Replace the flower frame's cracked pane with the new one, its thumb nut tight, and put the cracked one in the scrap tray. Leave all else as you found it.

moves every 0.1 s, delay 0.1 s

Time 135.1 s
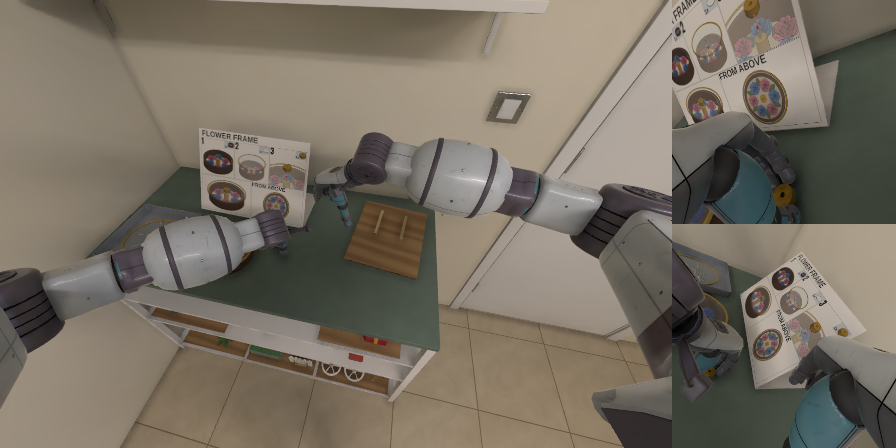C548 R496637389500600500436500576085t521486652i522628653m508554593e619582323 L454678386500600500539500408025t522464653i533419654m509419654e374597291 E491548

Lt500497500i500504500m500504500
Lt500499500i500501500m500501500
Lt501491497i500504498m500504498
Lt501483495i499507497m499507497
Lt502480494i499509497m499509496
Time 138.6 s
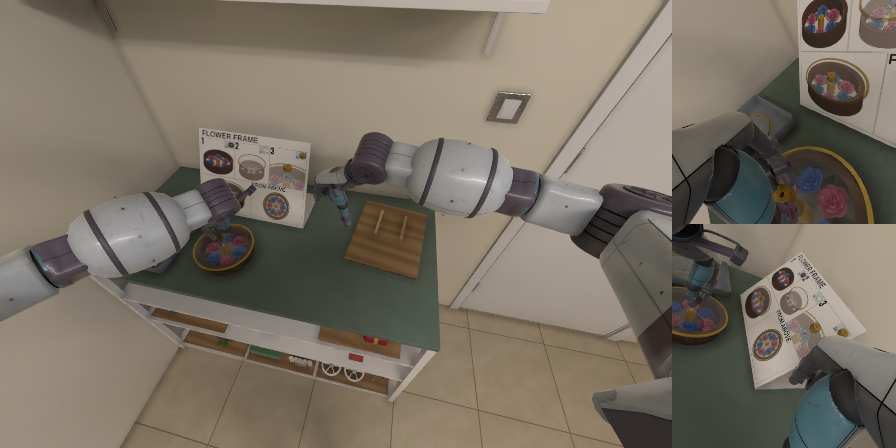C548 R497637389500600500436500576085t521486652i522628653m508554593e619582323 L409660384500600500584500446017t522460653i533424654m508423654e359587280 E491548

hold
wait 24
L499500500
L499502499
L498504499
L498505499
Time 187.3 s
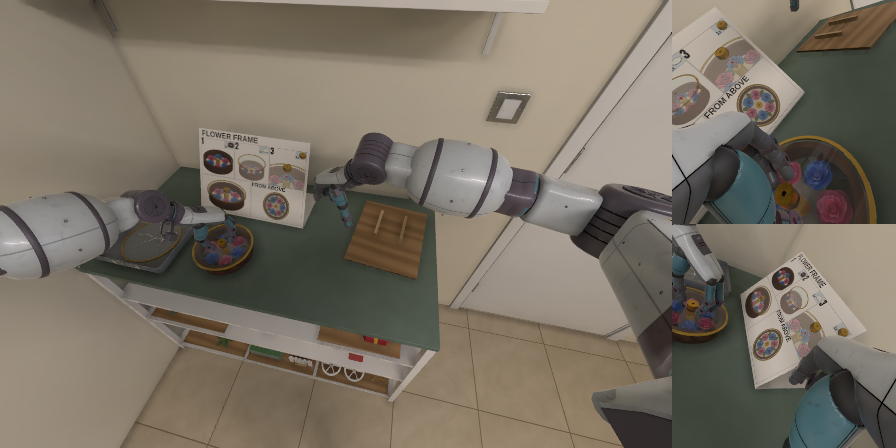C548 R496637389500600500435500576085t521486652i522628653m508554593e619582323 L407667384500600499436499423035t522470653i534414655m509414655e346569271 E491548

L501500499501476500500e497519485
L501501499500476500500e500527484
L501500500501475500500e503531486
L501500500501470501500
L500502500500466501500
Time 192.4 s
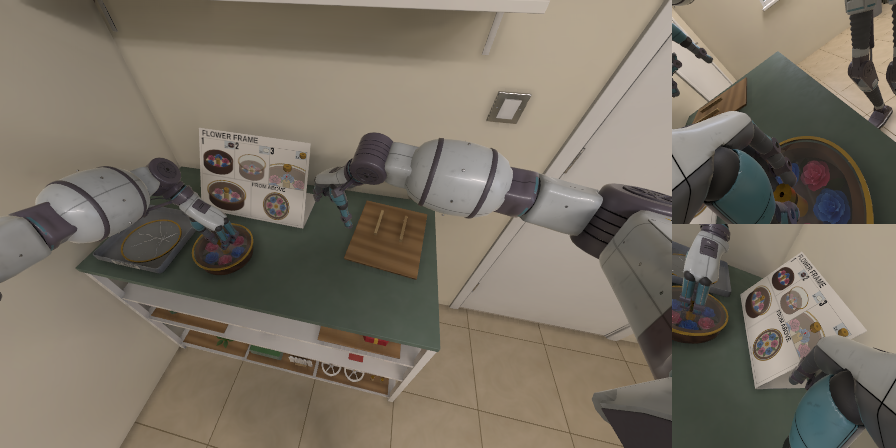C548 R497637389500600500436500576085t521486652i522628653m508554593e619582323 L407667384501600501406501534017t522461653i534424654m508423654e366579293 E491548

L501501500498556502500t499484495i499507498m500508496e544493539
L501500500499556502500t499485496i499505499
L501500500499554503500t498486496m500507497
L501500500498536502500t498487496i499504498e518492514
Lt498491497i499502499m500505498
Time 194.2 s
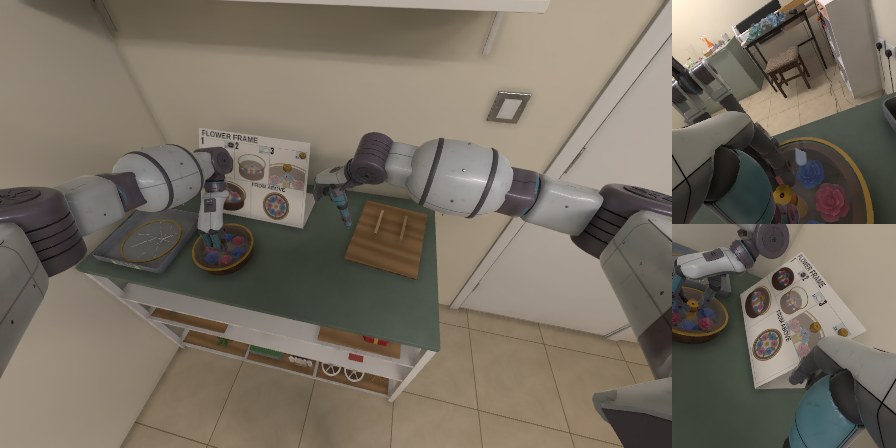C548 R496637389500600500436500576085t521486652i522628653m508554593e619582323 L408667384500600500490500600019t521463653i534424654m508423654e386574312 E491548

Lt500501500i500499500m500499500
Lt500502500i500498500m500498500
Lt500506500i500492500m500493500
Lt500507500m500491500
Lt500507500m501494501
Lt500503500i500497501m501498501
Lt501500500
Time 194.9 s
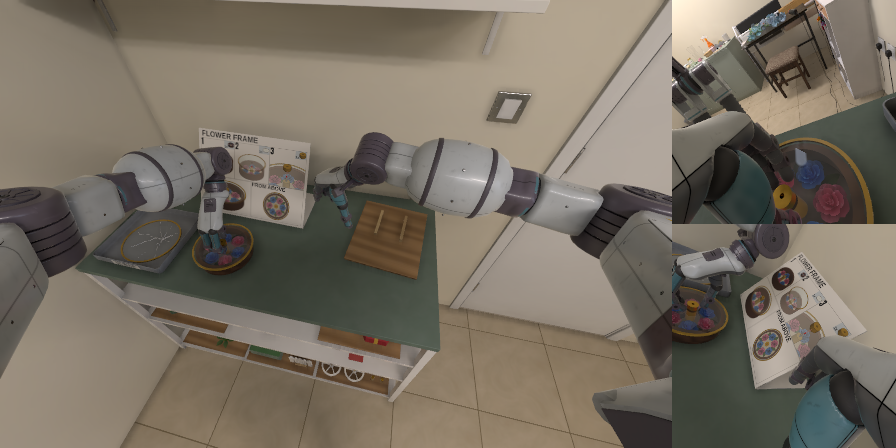C548 R496637389500600500435500576085t521486652i522628653m508554593e619582323 L408667384500600500490500600035t521470653i533416654m509414654e386574312 E491548

L500500500500498500500m500501500
L500500500501482500500
L500500499501460500500t500499500
L499501499500448500500e475509479
L498501499500445499500
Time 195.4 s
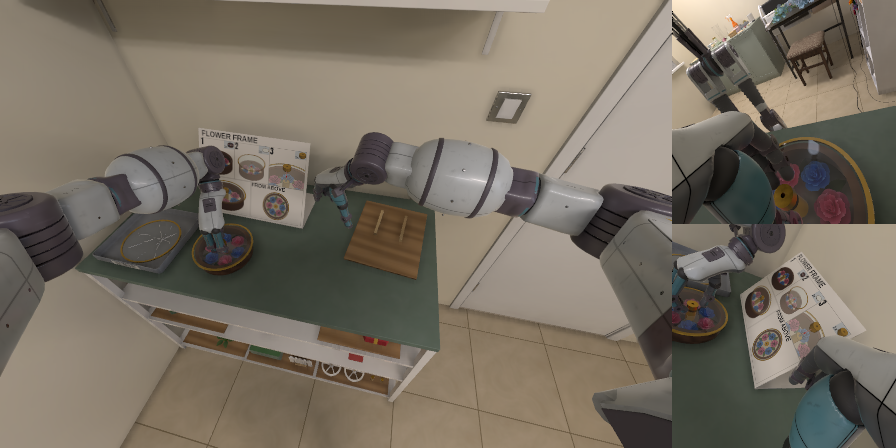C548 R496637389500600500436500576085t521486652i522628653m508554593e619582323 L408667384499600500464499593036t522470653i533414655m509414655e383576309 E491548

L499501500501444499500e458506463
L499501499502443499500
L500501499502444498500i500499500e453501450
L500501499502445498500m500499500
L499501500502448498500e461494453
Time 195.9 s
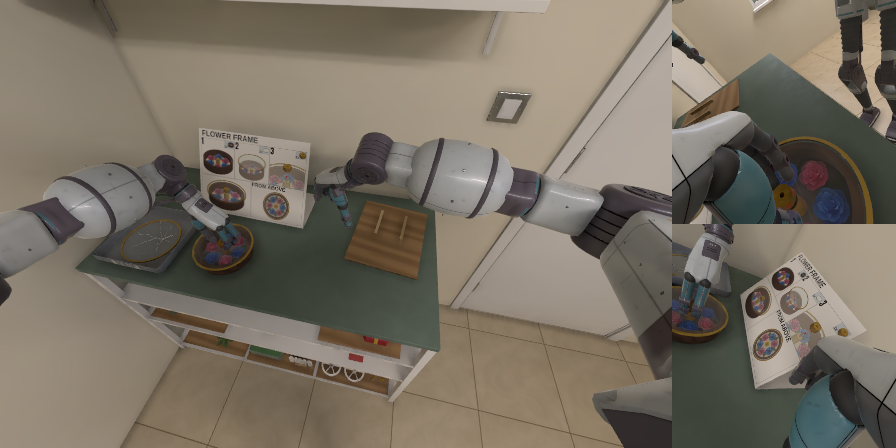C548 R497637389500600500435500576085t521486652i522628653m508554593e619582323 L408667384498600499402499519035t521470653i533416655m509415654e363578291 E491548

L500501500503453498500
L500501500503459499500e474483469
L501501500502466499500
L500501500502472499500
L501501499502475499500
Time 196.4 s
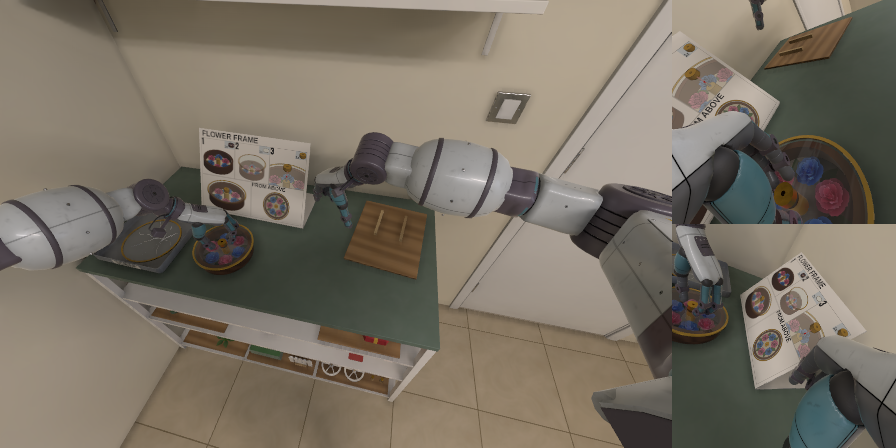C548 R496637390500600501436500576085t521486652i522628653m508554593e619582323 L407667384499600499418499442036t521470653i534414655m509414654e349572274 E491548

L501500499501476500500e492484494
L501500500501476500500e494490495
L501500500501477500500e496504490
L501501499501477500500e497517486
L501500500501476500500e499524486
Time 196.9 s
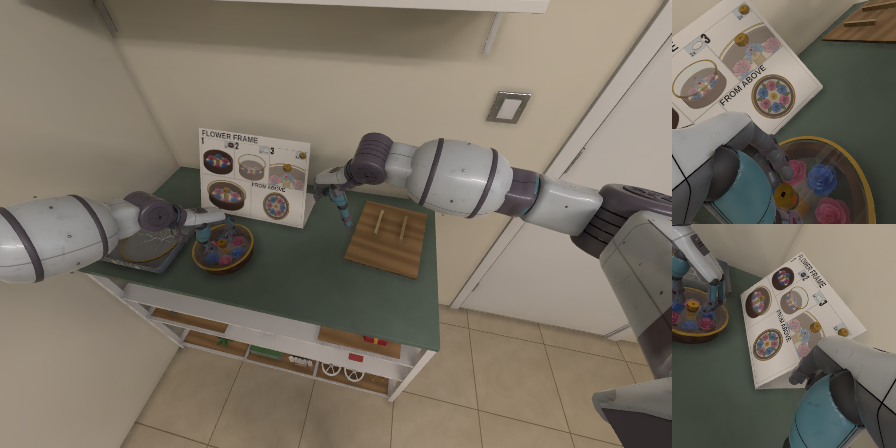C548 R496637389500600500435500576085t521486652i522628653m508554593e619582323 L408667384500600499451499413036t521470653i534415655m509414654e345568269 E491548

L501502500500475500500e502531486
L500500501500471501500
L500500501501466501500
L501501501501462501500
L501501500500455501500
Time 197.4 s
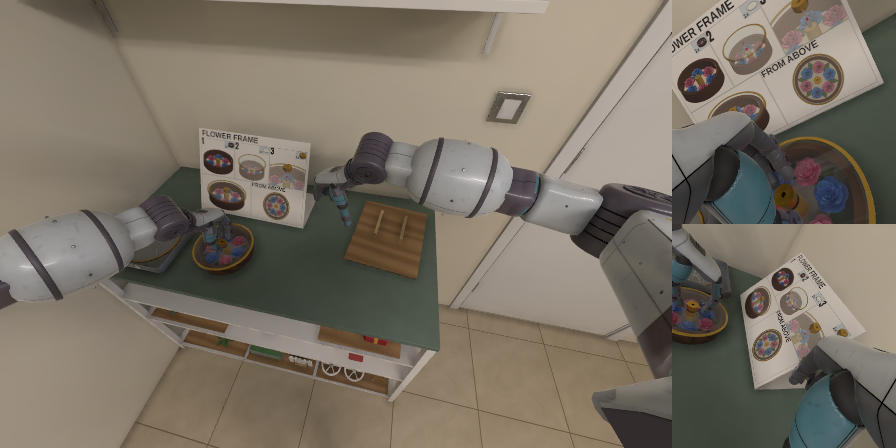C548 R496637389500600500436500576085t521486652i522628653m508554593e619582323 L408667384501600499501499400036t521470653i534414655m509414654e347581264 E491548

L500500501500448502500
L500501501500445502500e532528531
L501501501500449502500
L501500500499469502500
hold
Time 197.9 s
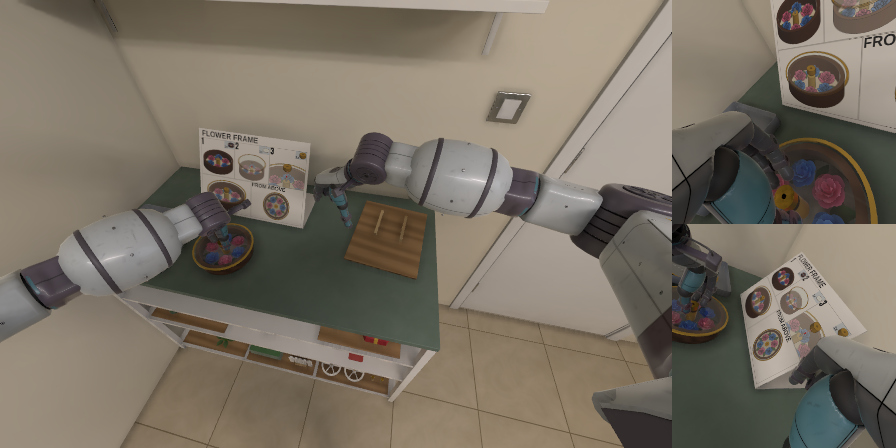C548 R496637389500600500436500576085t521486652i522628653m508554593e619582323 L407667384502600501579499438036t521470653i534414655m509414654e359595274 E491548

L499500499499498502500
hold
hold
hold
hold
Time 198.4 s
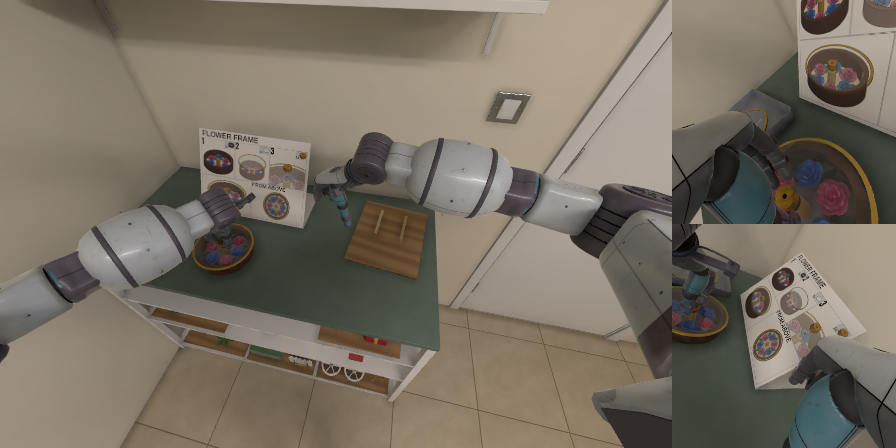C548 R497637389500600500436500576085t521486652i522628653m508554593e619582323 L407667384500600500585500447036t521470653i534414655m509414654e362596277 E491548

hold
hold
hold
L501500500t500499500i500502500m500502500
Lt500495500i500505500m500505500
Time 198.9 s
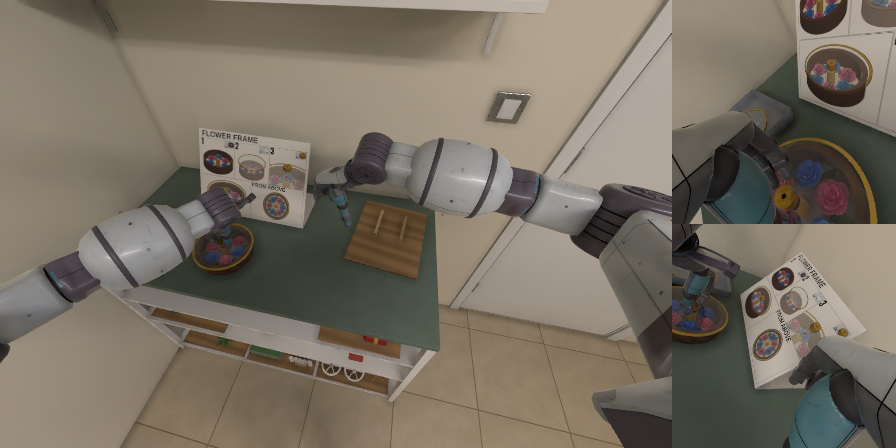C548 R496637389500600500435500576085t521486652i522628653m508554593e619582323 L407667384500600500585500447036t521470653i534414655m509414654e362596277 E491548

Lt500492500i500505500m500508500
Lt500496500i500505500m500505500
Lt500497500i500505500m500505500
L500500500t500499500i500501500m500500499
Lt501493498i500503499m500502499
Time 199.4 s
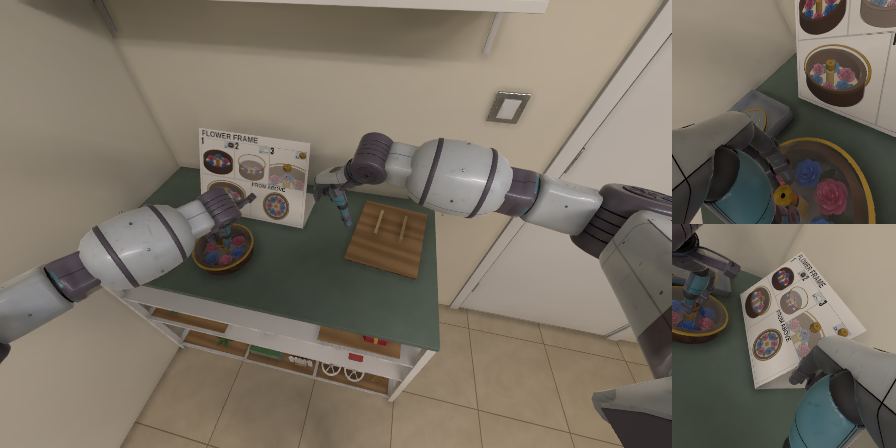C548 R496637389500600500436500576085t521486652i522628653m508554593e619582323 L408667384500600500584500447023t522465653i534421655m509421654e362596277 E491548

L500501500500503500500t501487496i499505498m500504498
L500501500500520500500t500493498i500502499m500502499
L500500500500537500500t501492498i499504499m500504499e474480478
L499500499500546499500t501490498m500505499
L499500499500548499500t500488497i499505499m500506498
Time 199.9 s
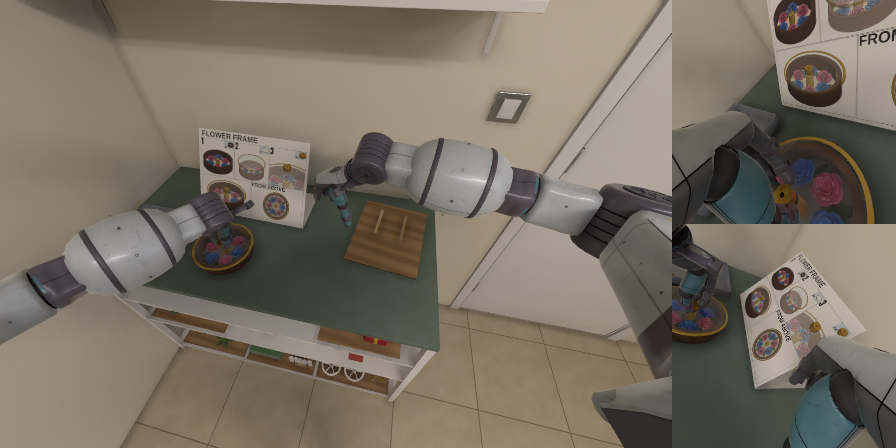C548 R496637389500600500436500576085t521486652i522628653m508554593e619582323 L408667384499600500567500426019t522462652i533423654m509422653e356593273 E491548

L500500499500547499500t500486496i499506498m500506498e477476478
L500500500500545498500t500483495i499508498m499508497
L500501500500540498500t500483495
L500500500500535498500
L500501499500532498500t500482495i499508498m500508497e494478505
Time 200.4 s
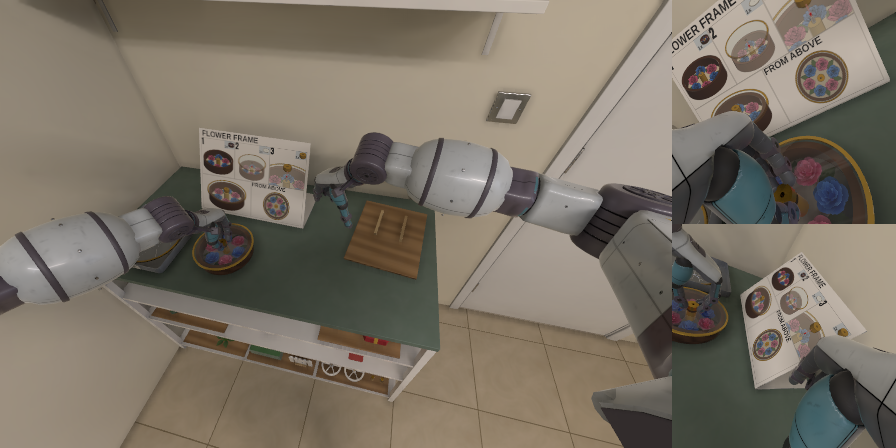C548 R496637389500600500436500576085t521486652i522628653m508554593e619582323 L408667384499600499492499400017t523461652i533424654m508424653e346581264 E491548

L499501500500529499500
L499501501500527499500
L499501501500526499500
L499501501499526500500
L500501501499528500500
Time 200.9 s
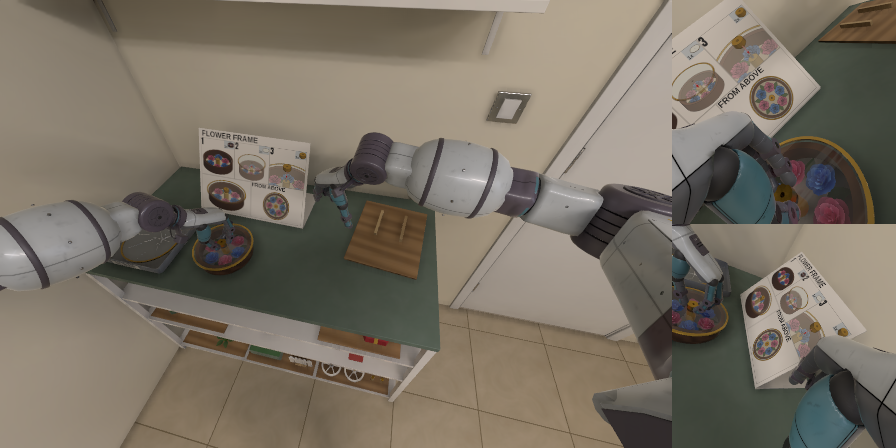C548 R496637389500600500436500576085t521486652i522628653m508554593e619582323 L408667384500600500442500418016t523461653i534424654m508424653e345574267 E491548

L500501501499530500500t498484495i499507498e514525508
L501501501499529499500e517534507
L501501500499519499500t496486496i499506498m500506498
L501501500499508500500
Lt496486496
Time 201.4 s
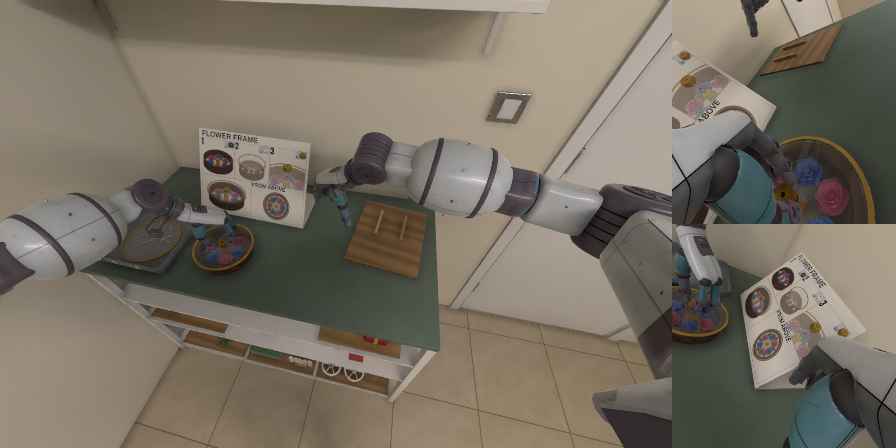C548 R497637389500600500435500576085t521486652i522628653m508554593e619582323 L408667384501600500412501453016t524461653i534424654m508424653e351584271 E491548

Lt495486496
hold
hold
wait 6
Lt495486496m501505498
hold
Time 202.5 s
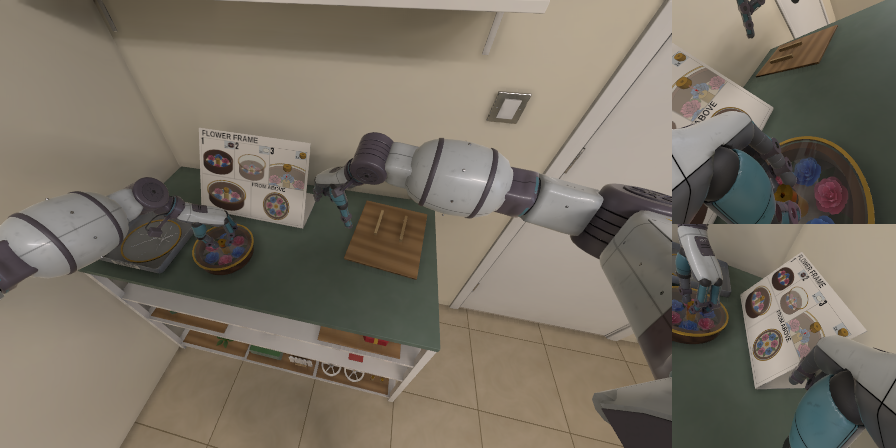C548 R497637389500600500436500576085t521486652i522628653m508554593e619582323 L408667384500600500411500454017t523461653i534424654m508424654e352584272 E491548

hold
hold
hold
hold
Lt495487496i499504499
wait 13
L500502500500521500500e516517512
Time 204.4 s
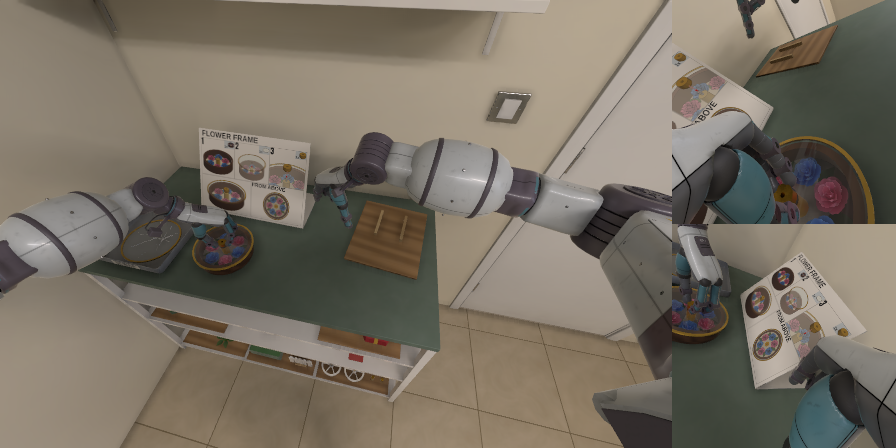C548 R497637389500600500436500576085t521486652i522628653m508554593e619582323 L408667384500600500411500454017t522461653i534424654m509424654e352584272 E491548

L500502500500539500500
L501502500499531500500t496489496
L501502501499514501500
hold
Lt496484495i499506498m500505498
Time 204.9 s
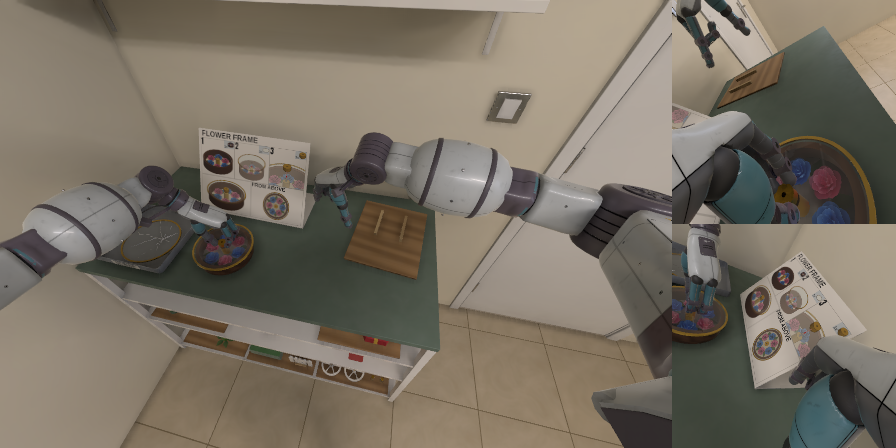C548 R496637389500600500436500576085t521486652i522628653m508554593e619582323 L408667384500600500400500491018t522462653i534424654m509425653e359589279 E491548

Lt496482494i499507497m500506497
Lt496481494i499508497
L500501499m500507497
hold
L500501499500503500500
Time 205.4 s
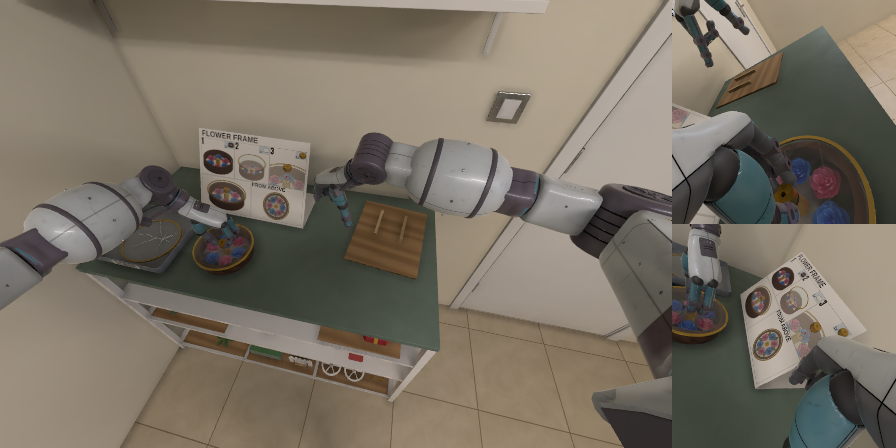C548 R496637389500600500436500576085t521486652i522628653m508554593e619582323 L408667384500600500400500491017t522461653i534424654m509425653e359589280 E491548

L500501499500516500500
L500501500499527500500
L500501500499522500500
hold
hold
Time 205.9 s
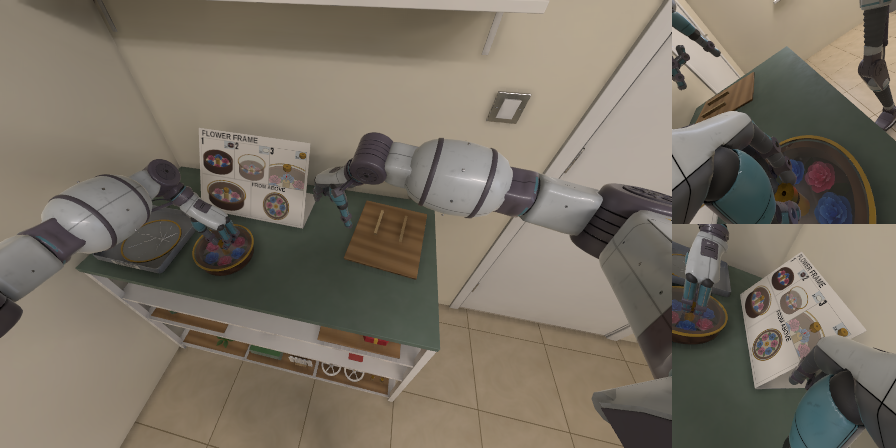C548 R496637389500600500436500576085t521486652i522628653m508554593e619582323 L408667384501600500402501518017t523461653i534423654m509425653e365589286 E491548

hold
hold
hold
hold
L499501500500504500500
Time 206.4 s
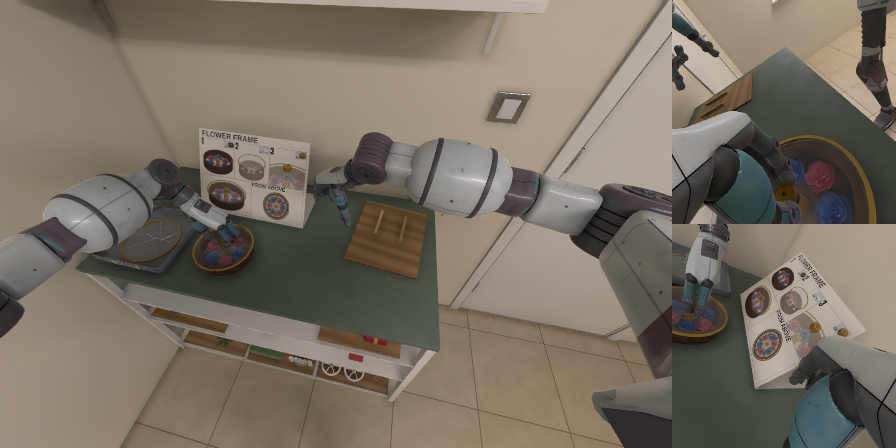C548 R496637389500600500436500576085t521486652i522628653m508554593e619582323 L408667384500600500402500518017t523461653i534423654m509425653e365589287 E491548

L499501500500517500500t493483494
L500501500500528501500
L500501500499522501500e517494521
L500501501499510501500
Lt501484495i498512497
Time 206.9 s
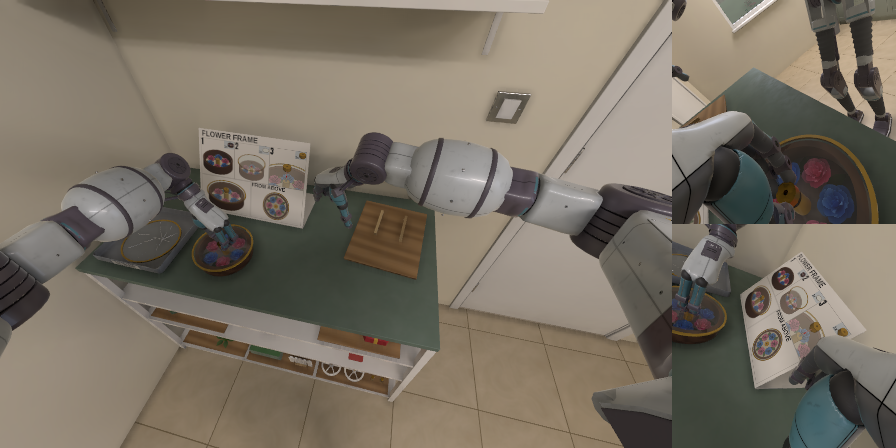C548 R496637389500600500436500576085t521486652i522628653m508554593e619582323 L408667384500600500410501545014t516459651i534422654m509427653e371588293 E491548

hold
hold
Lt503484496i498511497
hold
Lt504485496m500505498
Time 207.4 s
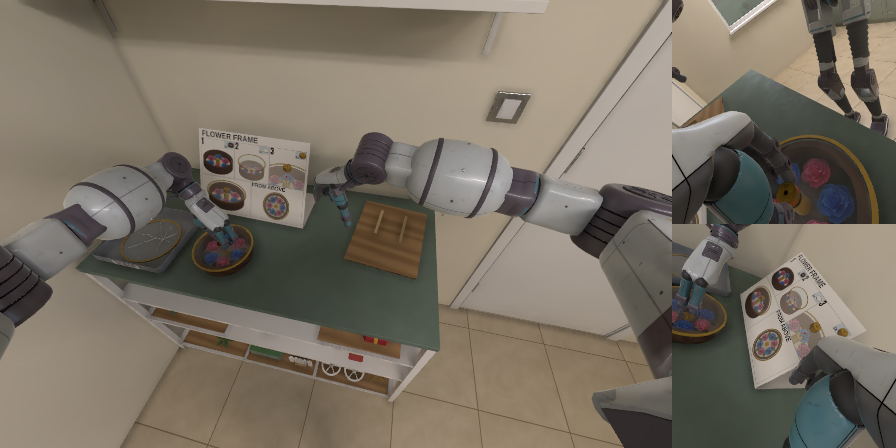C548 R496637389500600500436500576085t521486652i522628653m508554593e619582323 L408667384500600499411500545014t516459652i534422654m509427653e372587295 E491548

L498501499501503500500t504487496i498510497m500504498
L498501499500513500500t504489497i498509498m500503499
L498501500500520500500t503491498m500502499
L499501500500515501500i499509498
L499501500500506501500t501492498
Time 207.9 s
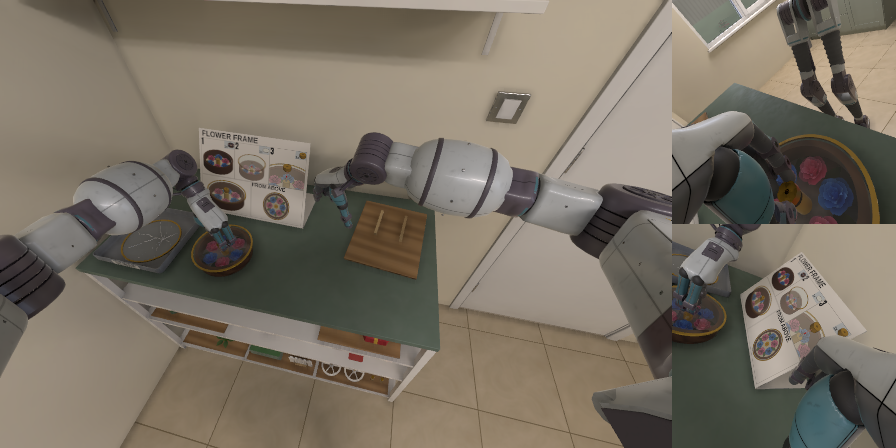C548 R496637389500600500436500576085t521486652i522628653m508554593e619582323 L408667384501600500421501561016t520459652i533420655m509427653e375587298 E491548

Lt500492498i499509498m500501500
Lt500493498m501500500
Lt500494498
Lm500499500
Lt500495499i499508498
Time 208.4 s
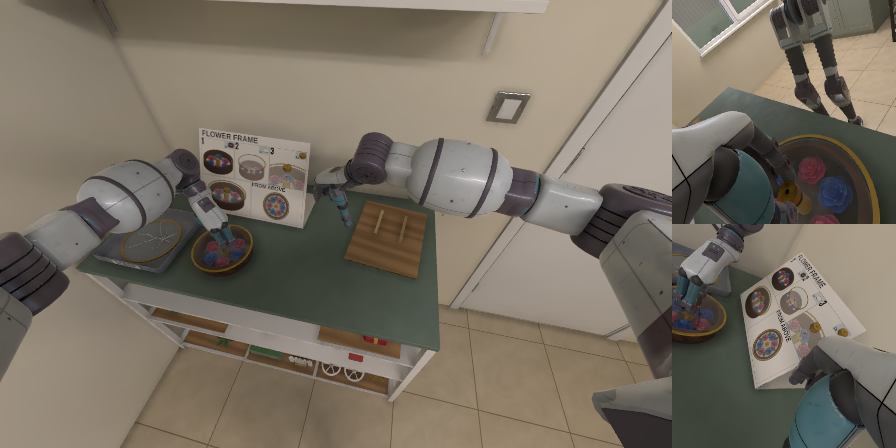C548 R496637389500600500435500576085t521486652i522628653m508554593e619582323 L408667384500600500422501563017t520460653i534420655m509427653e376587299 E491548

Lt500493498i499510497m500501500
L498502500500505500500t501490497i499512496m500502499
L498502500500519501500t501489497
L499501500500527501500m500502499
L499501501500519501500t500486496i498514496m500502499
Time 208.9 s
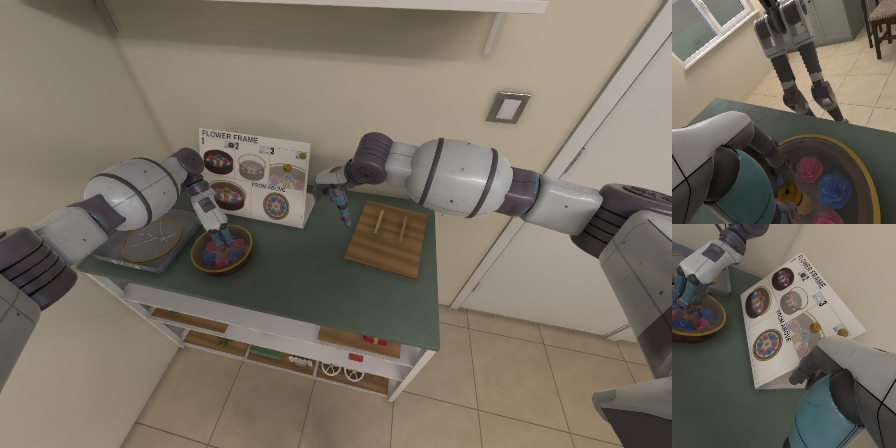C548 R496637389500600500435500576085t521486652i522628653m508554593e619582323 L408667384501600500434500575017t523461653i534420655m509427652e379586301 E491548

Lt498484495i498516495m500503499
hold
Lm500502500
Lt498485496
hold
Lt498486496i497514496
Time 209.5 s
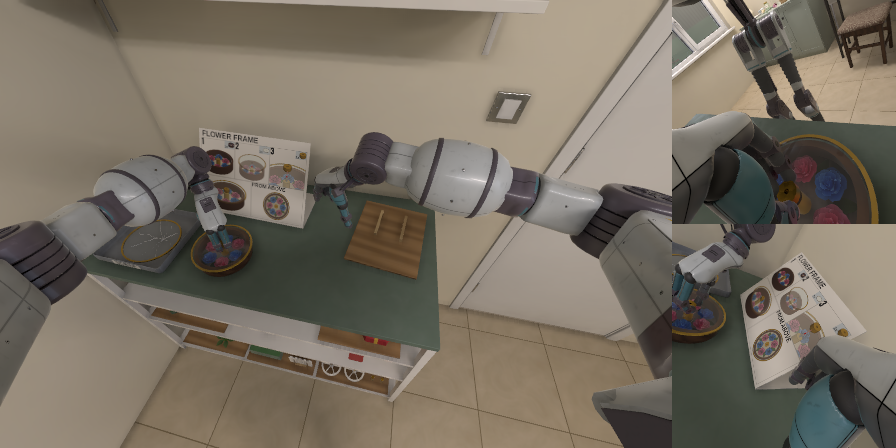C548 R496637389500600500435500576085t521486652i522628653m508554593e619582323 L408667384500600500442500582016t522460653i535420655m509428653e382585304 E491548

Lt498488497i497512497m500501500
L500501501500504500500t498490497e502496503
L500501501500518500500t498491497i498511497m500499500e508493509
L500501501500528500500t497492498
L500501501500520501500t497494498i499511497m500498501
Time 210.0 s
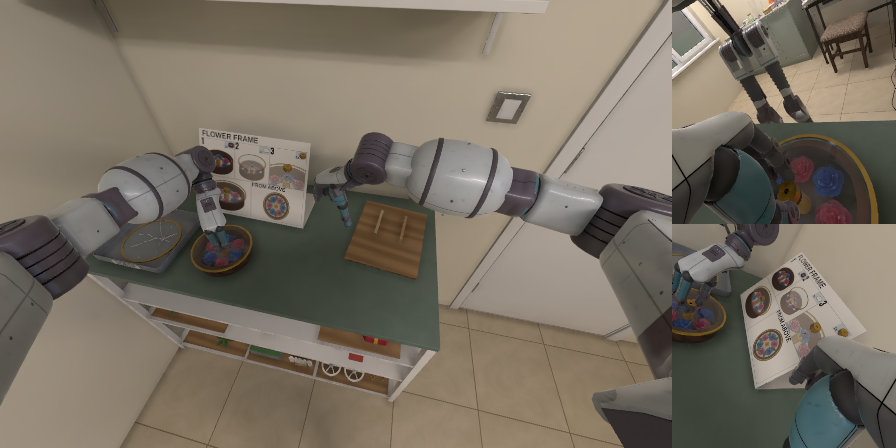C548 R496637389500600500435500576085t521486652i522628653m508554593e619582323 L408667384501600500457500590016t521460653i534419655m509428653e383584306 E491548

L498501501500508501500t500495499
Lt501495499m501500500
Lm500501500
Lt502495499
Lt502496499m500499500
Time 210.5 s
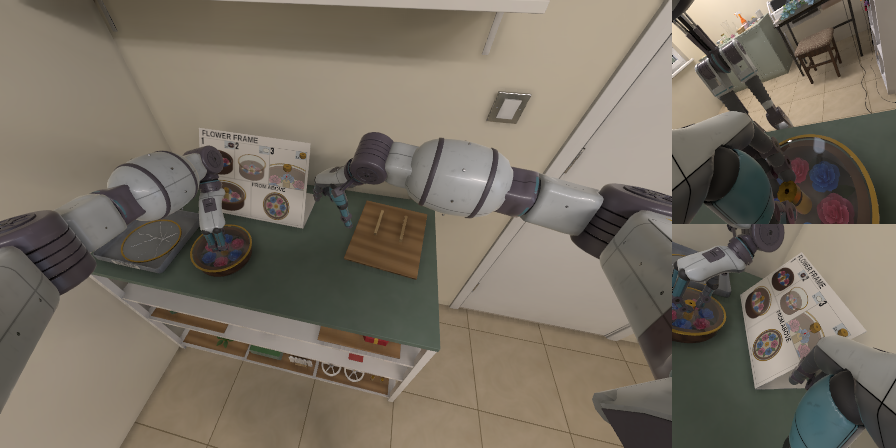C548 R496637389500600500435500576085t521486652i522628653m508554593e619582323 L408667384500600499468501595016t519459652i534420655m509426653e385583308 E491548

Li499509498
Lt502497499
Li499507498
Lt501499500i499503499
Lt499500500i500499500
Lt500501500
L499501501i500499500m500499500
Lt500502500m500499500
Lt500503500i500498500m500497500
Lt501507500i500494499m500491500
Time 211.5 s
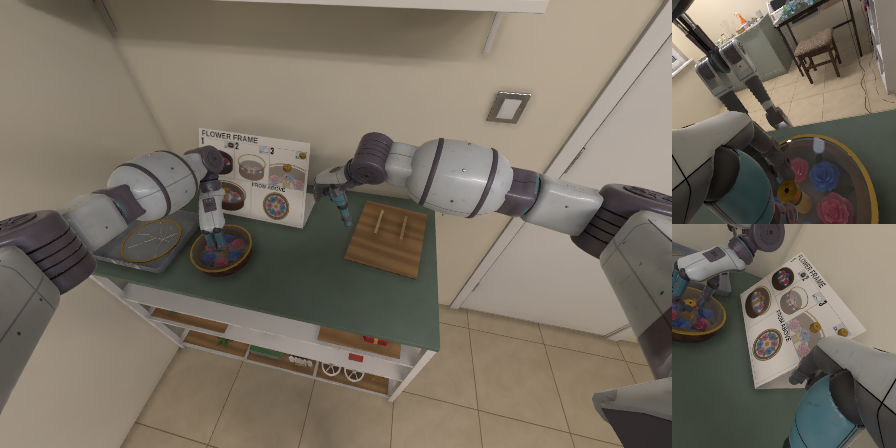C548 R496637389500600500436500576085t521486652i522628653m508554593e619582323 L408667384500600499468501595020t519461652i534418655m509425653e385583308 E491548

Lt501507500i500493499m500488500
Lt501506501m500489501
Lt501503501m500496501
Lt501502501m500501501
L500500500500497500500t501502500i500503500
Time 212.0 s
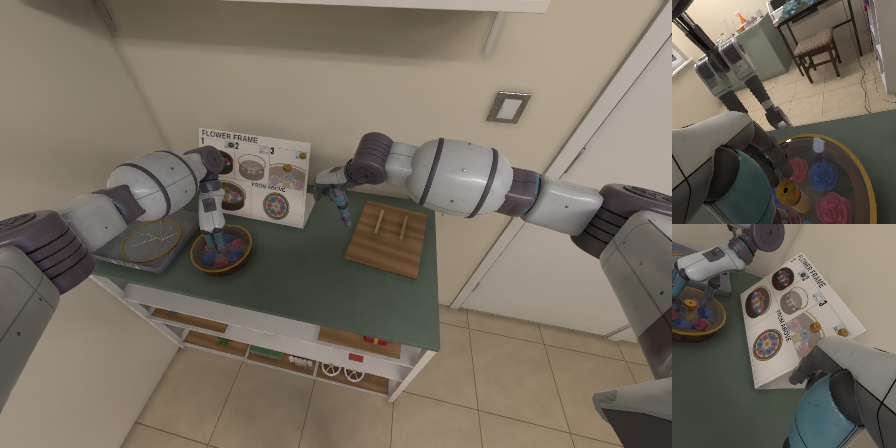C548 R496637389500600500435500576085t521486652i522628653m508554593e619582323 L408667384500600500468500595037t520468653i534411654m509412654e385583308 E491548

L500501500501481500500t501502500
L499501500501462500500i500503500e480507482
L498501499500451499500
L499501499501448499500t500499500
L500501499501448499500e459510458
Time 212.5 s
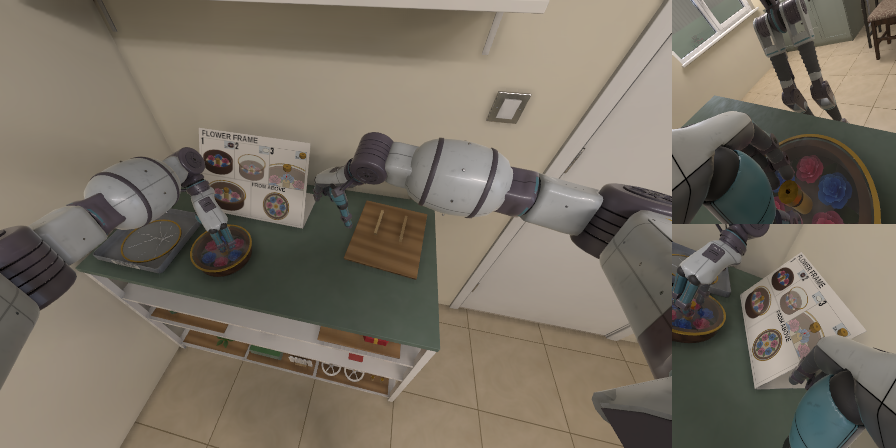C548 R496637389500600500435500576085t521486652i522628653m508554593e619582323 L408667384499600499423500564036t521470653i534414654m509415654e378586301 E491548

L500501499501448499500
L500501500502448498500e459505451
L499501499502449498500
L499501499502452499500m500499501
L500501499502456499500
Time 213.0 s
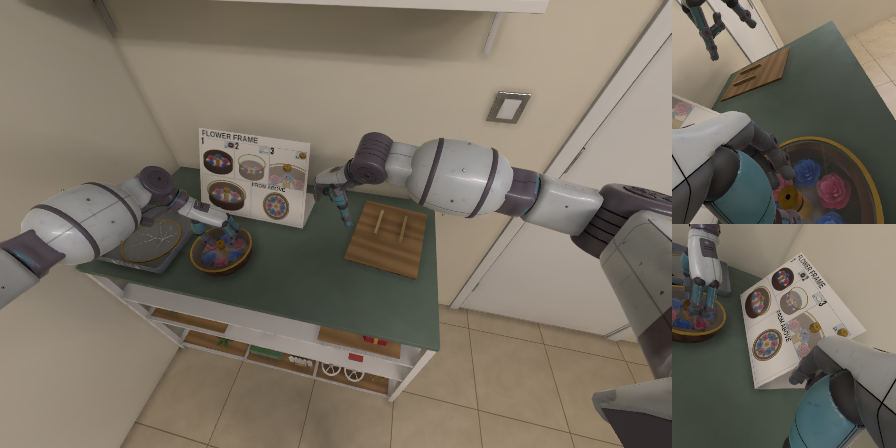C548 R496637389500600500435500576085t521486652i522628653m508554593e619582323 L408667384499600498403498477035t521469653i534414654m509415654e359589279 E491548

L501501499502460499500e477492468
L501501499502464499500
L502500500502467499500
L502500500502472499500e494505482
L501500500502484499500
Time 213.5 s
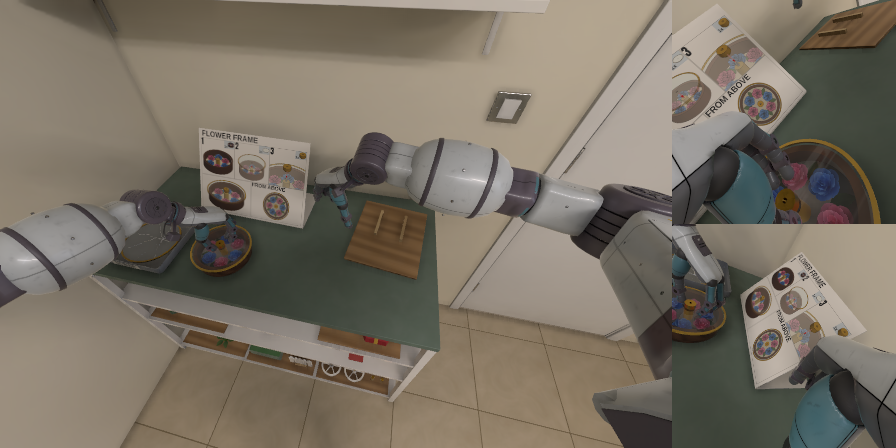C548 R496637389500600500435500576085t521486652i522628653m508554593e619582323 L408667384500600499439499421036t521470653i534414654m509414655e348585264 E491548

Lt501499500
Lm500500499
hold
Lt501498500
hold
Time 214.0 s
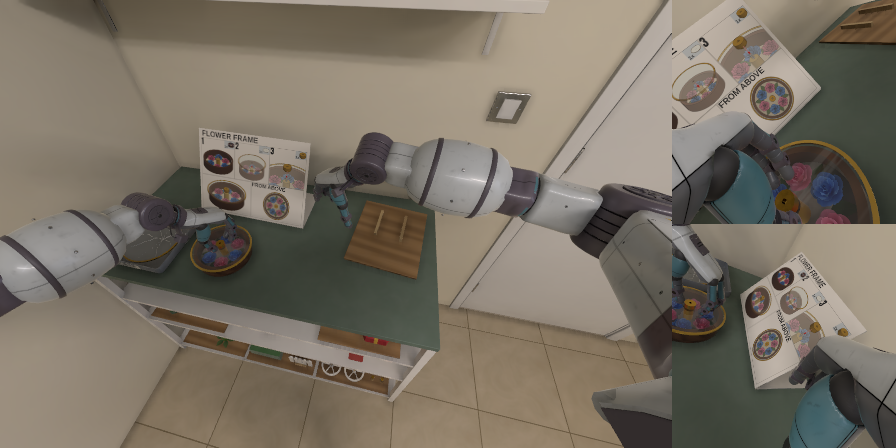C548 R496637389500600500436500576085t521486652i522628653m508554593e619582323 L408667384500600500446500416037t521471654i534414654m509414654e348587261 E491548

hold
Lt502497499
L500500500t501498499i500501500m500502500
L498500498i500505500m500505500
L497500496t500499500i500508500m500509500
Lt500501500i500504500m500504500
Li500504500m500505500
Lt500498500i499500500m500501500
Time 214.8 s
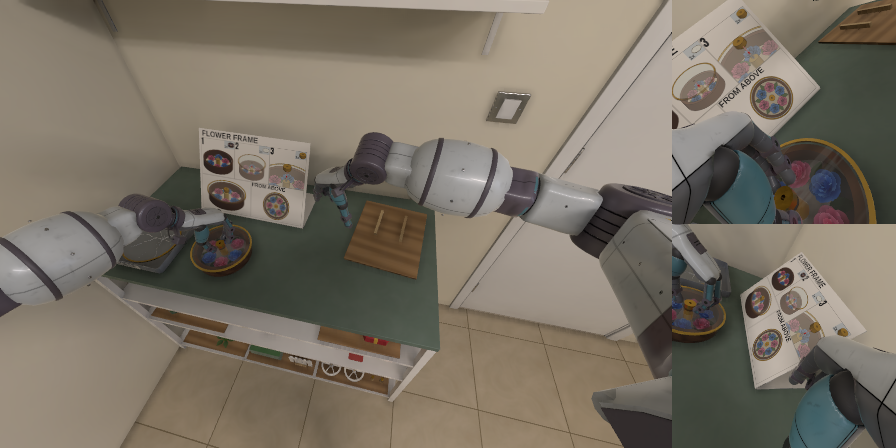C548 R496637389500600500435500576085t521486652i522628653m508554593e619582323 L407667383500600500446501416029t521470653i534420654m509421654e347587260 E491548

Lt500500501i500499500m500500501
Lt500497500i500502500m500501500
L499501500499503500500t500494500i500503500
L499502500499513500500t500493500
L499501500500520500500t500494500m500501500
L500501500500514500500t500499500
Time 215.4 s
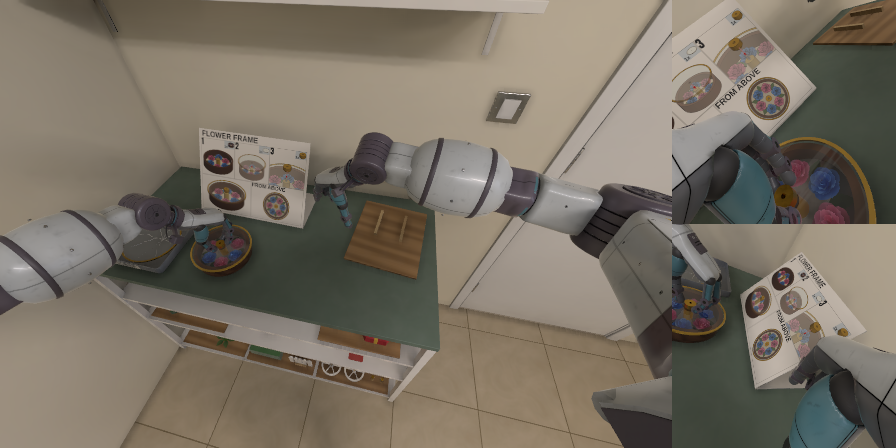C548 R496637389500600500436500576085t521486652i522628653m508554593e619582323 L407667383500600500440500420023t522465653i534423655m509423654e348587262 E491548

L500502500500505500500t500492498i499504499m500504499
L500502500t500484496i499508498m499507497
Lt501479494i499510497m499509496
hold
Lt501481494i499509497m500509497
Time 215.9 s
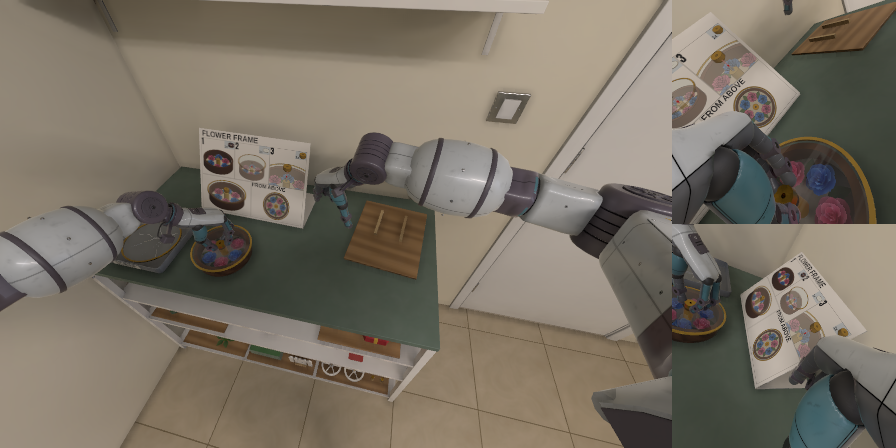C548 R496637389500600500436500576085t521486652i522628653m508554593e619582323 L407667383500600500430500428018t522462653i534425654m509425654e348587263 E491548

Lt501483495
Lt500485496i498508498m500508498
L500501500500505500500t500486496i498507498m500507497
L500502500500518500500t500488497i499506499m500506498
L500502501500526500500t500490497i499505498m500505498
L501501500500519500500t498492498i499504499m500504499
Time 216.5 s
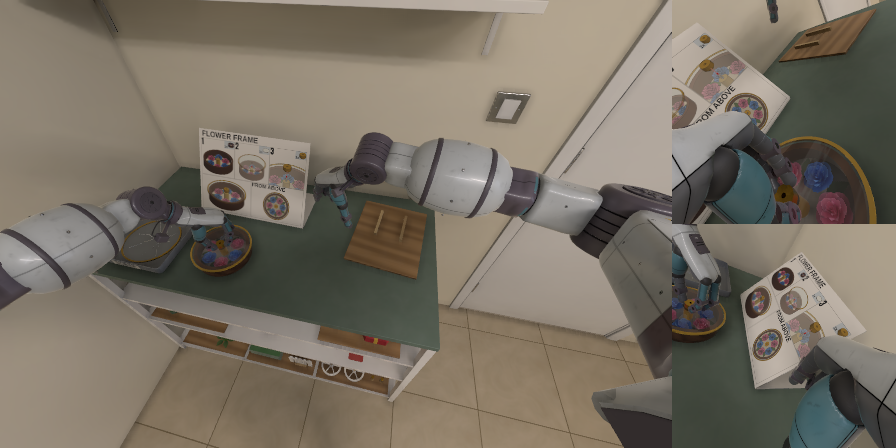C548 R496637389500600500436500576085t521486652i522628653m508554593e619582323 L407667383500600500419500441017t524462653i534425655m509426654e350588265 E491548

Lt495497499i499502499m500501500
L501501499t493495499i499503499
Lt493493498i500504499m500501499
hold
hold
hold
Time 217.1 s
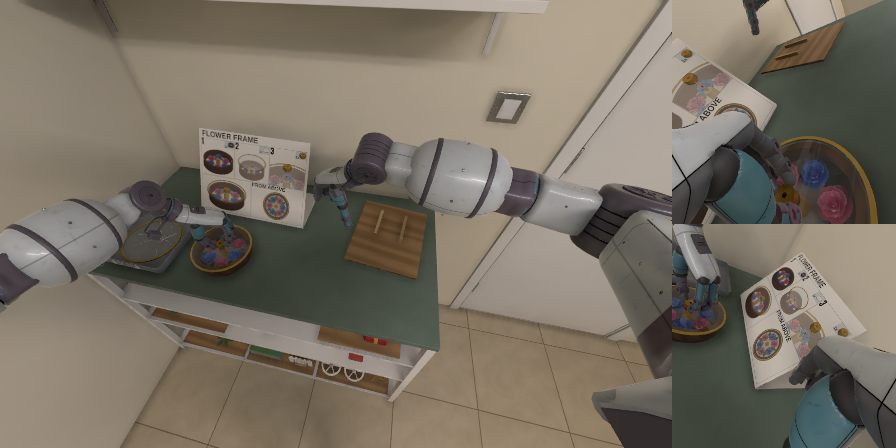C548 R496637389500600500435500576085t521486652i522628653m508554593e619582323 L407667383500600500413500450018t523463653i534424655m508426654e352589267 E491548

hold
L501502499499516500500i499505499
L500502500499529500500
L501502500499523500500
L501502500
L500502499500502501500
